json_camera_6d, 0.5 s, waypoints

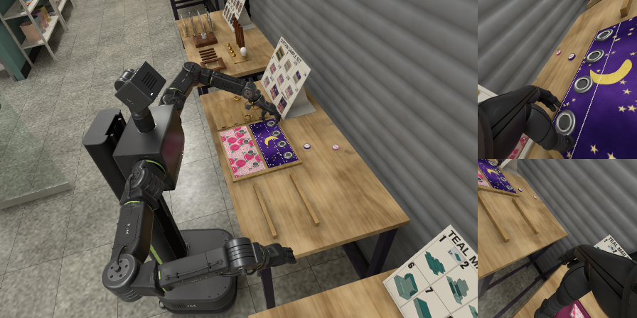R 100 303 919, 13 70 70, 84 -45 30, 81, tips 13 -10 103, 18 89 104, 3 89 105, -11 90 102, -24 88 86. L 166 -197 1660, 15 71 69, -95 -9 30, 53, tips 13 -7 104, 20 -72 106, 5 -72 106, -8 -33 56, -18 -33 50. Base. Camera 1065, -13 -71 -70
{"right": {"position": [0.100, 0.303, 0.919], "rotation": [-0.528, -0.547, 0.649, 0.839, -0.452, 0.302], "gripper": 0.081, "thumb": [0.013, -0.010, 0.103], "index": [0.018, 0.089, 0.104], "middle": [0.003, 0.089, 0.105], "ring": [-0.011, 0.090, 0.102], "little": [-0.024, 0.088, 0.086]}, "left": {"position": [0.166, -0.197, 1.660], "rotation": [-0.272, 0.700, -0.661, -0.950, -0.087, 0.299], "gripper": 0.053, "thumb": [0.013, -0.007, 0.104], "index": [0.020, -0.072, 0.106], "middle": [0.005, -0.072, 0.106], "ring": [-0.008, -0.033, 0.056], "little": [-0.018, -0.033, 0.050]}, "base": [0.000, 0.000, 0.000]}

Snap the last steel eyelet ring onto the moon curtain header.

{"right": {"position": [0.100, 0.303, 0.919], "rotation": [-0.528, -0.547, 0.649, 0.839, -0.452, 0.302], "gripper": 0.081, "thumb": [0.013, -0.010, 0.103], "index": [0.018, 0.089, 0.104], "middle": [0.003, 0.089, 0.105], "ring": [-0.011, 0.090, 0.102], "little": [-0.024, 0.088, 0.086]}, "left": {"position": [0.169, -0.194, 1.662], "rotation": [-0.272, 0.700, -0.661, -0.950, -0.087, 0.299], "gripper": 0.029, "thumb": [0.013, -0.018, 0.104], "index": [0.020, -0.061, 0.105], "middle": [0.005, -0.061, 0.105], "ring": [-0.008, -0.033, 0.056], "little": [-0.018, -0.033, 0.050]}, "base": [0.000, 0.000, 0.000]}
